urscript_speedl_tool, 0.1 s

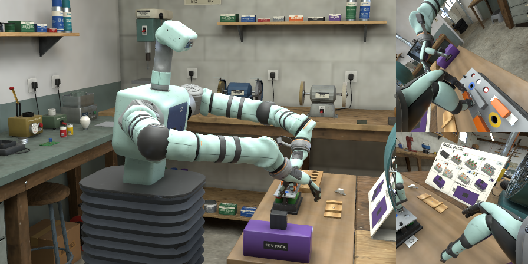R 282 445 1405, 7 86 50, 99 0 -14, 81, tips 13 -10 103, 18 89 104, 3 90 105. L 303 472 1586, 0 100 -2, 31 2 95, 8, tips 14 -24 104, 16 -53 105, 5 -38 52. Base. Camera 542, 0 18 98, 100 0 0

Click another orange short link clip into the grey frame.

speedl(in_tool([0.000, 0.000, 0.000, 0.00, 0.00, 0.00]), a=5) # right
rq_move(0) # right
set_thumb([0.000, 0.000, 0.000]) # right
set_index([0.000, 0.000, 0.000]) # right
set_middle([0.000, 0.000, 0.000]) # right
speedl(in_tool([-0.002, -0.001, -0.019, 0.00, 0.00, 0.00]), a=5) # left
rq_move(255) # left
set_thumb([0.000, 0.000, 0.000]) # left
set_index([0.000, 0.000, 0.000]) # left
set_middle([0.000, 0.000, 0.000]) # left
set_base([0.000, 0.000, 0.00])
